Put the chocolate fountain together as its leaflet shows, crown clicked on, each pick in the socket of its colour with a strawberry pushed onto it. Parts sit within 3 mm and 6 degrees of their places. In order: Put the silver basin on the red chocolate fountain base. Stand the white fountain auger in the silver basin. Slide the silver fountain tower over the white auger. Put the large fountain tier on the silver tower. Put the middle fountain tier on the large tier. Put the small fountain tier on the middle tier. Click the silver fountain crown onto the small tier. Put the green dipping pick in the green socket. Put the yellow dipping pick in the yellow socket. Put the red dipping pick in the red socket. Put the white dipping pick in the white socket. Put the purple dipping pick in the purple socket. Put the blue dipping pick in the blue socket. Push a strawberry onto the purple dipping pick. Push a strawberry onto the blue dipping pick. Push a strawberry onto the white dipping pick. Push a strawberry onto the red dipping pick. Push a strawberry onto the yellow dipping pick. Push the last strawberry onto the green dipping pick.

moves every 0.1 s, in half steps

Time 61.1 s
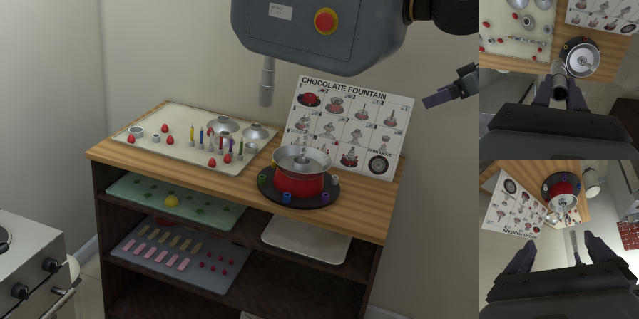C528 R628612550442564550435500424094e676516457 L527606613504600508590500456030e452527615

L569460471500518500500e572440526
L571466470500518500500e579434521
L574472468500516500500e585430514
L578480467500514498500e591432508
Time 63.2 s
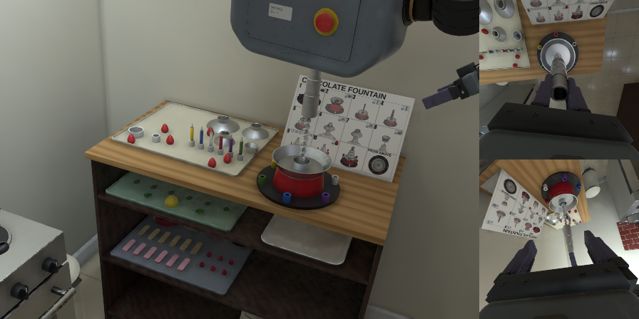C528 R628612550442564550435500424094e676517457 L558608599506600507578500437030e494510623

L502516500
L502510499
L500506498
hold
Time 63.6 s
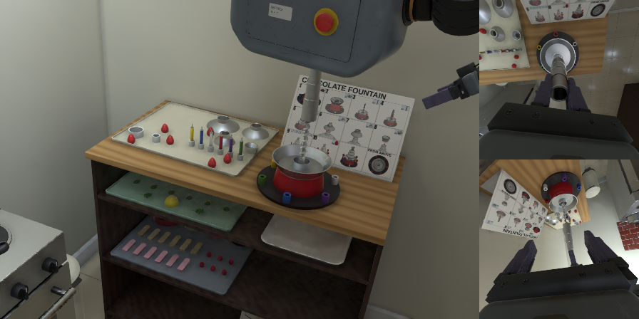C528 R628612550442564550435500424094e676517457 L559611599506600507578500437030e495512623

hold
hold
L500504502
L500510502
L500518502
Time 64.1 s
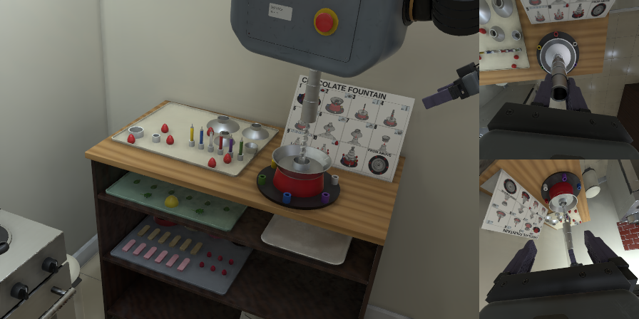C528 R628612550442564550435500424094e676517457 L559612600506600507578500437030e495512624

L500526502
L500534502
L498542501e514520503
L498546500
